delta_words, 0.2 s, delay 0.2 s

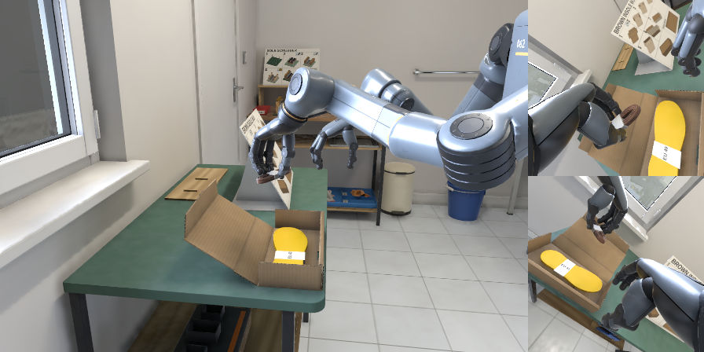R 182 284 1038, 1 100 0, -99 1 13, 60, tips 16 8 124, 27 85 125, 6 85 125, -16 85 121. L 24 270 931, -6 100 -5, 67 0 -74, 26, tips 17 -26 123, 25 -68 124, 6 -68 125, -14 -63 120. Base. Camera 489, 0 29 96, 100 1 0

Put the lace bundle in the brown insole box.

R down 19 open 1t500500500i500500500m500500500r500500500 L down 18 close 15t501489498i500506498m500504499r500500500 B500500500
